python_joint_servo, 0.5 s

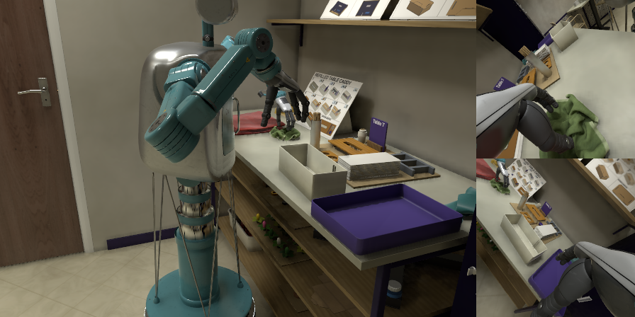R joints 22 73 25 135 102 -93 7, 338 -314 1123, 0 0 -100, 77 64 0, 96, tips 15 -12 123, 21 106 124, 4 106 125. L joints 49 103 -81 91 150 -47 -98, 308 535 875, 0 0 -100, -64 77 0, 63, tips 15 -8 124, 21 -86 126, 4 -86 125. Torso joints 303. Base. Camera 379 -1302 1375, -15 93 -34, 99 16 0
right.servo_j([0.387, 1.270, 0.429, 2.349, 1.775, -1.630, 0.124])
right.gripper.move(0.096)
right.move_thumb(0.015, -0.012, 0.123)
right.move_index(0.021, 0.106, 0.124)
right.move_middle(0.004, 0.106, 0.125)
left.servo_j([0.861, 1.797, -1.406, 1.590, 2.620, -0.814, -1.705])
left.gripper.move(0.063)
left.move_thumb(0.015, -0.008, 0.124)
left.move_index(0.021, -0.086, 0.126)
left.move_middle(0.004, -0.086, 0.125)
torso.move(0.303)
base.move(0.000, 0.000, 0.000)

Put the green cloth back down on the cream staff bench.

left.servo_j([0.854, 1.721, -1.477, 1.526, 2.674, -0.763, -1.794])
left.gripper.move(0.066)
left.move_thumb(0.015, -0.006, 0.124)
left.move_index(0.021, -0.087, 0.125)
left.move_middle(0.004, -0.087, 0.125)
